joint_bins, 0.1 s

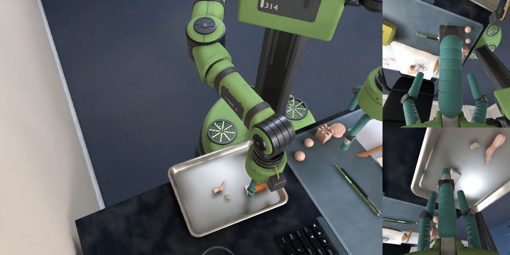R joints 86 -8 -90 46 87 -88 41, 551 65 39, 0 0 -100, 22 -98 0, 49. L joints 107 46 -81 94 104 -110 51, 472 226 248, 0 0 -100, 0 -100 0, 102. Torso joints 594. Camera 940 68 841, -51 -23 -83, -37 93 -3

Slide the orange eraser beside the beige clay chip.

127 128 128 128 127 129 128 124 128 128 128 128 128 128 128 255 128
